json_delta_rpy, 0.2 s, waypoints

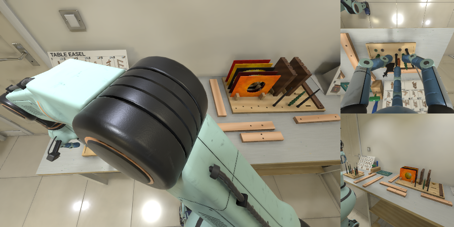R 234 547 230, 1 3 -100, 42 91 3, 25, tips 0 -21 146, 18 10 146, -18 11 146. Base. Camera 40 214 742, 55 2 -84, 5 -100 0

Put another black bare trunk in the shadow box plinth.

{"arm": {"position": {"x": 1.6, "y": -56.1, "z": 1.0}, "rotation": {"roll": -0.5, "pitch": 0.0, "yaw": 0.5}, "thumb": {"thumb_x": 0.0, "thumb_y": -0.3, "thumb_z": 0.0}, "index": {"index_x": 0.7, "index_y": 0.4, "index_z": 0.1}, "middle": {"middle_x": -0.1, "middle_y": 0.1, "middle_z": 0.0}}, "base": {"forward": 0.0, "left": -0.2, "turn_left": 0.0}}
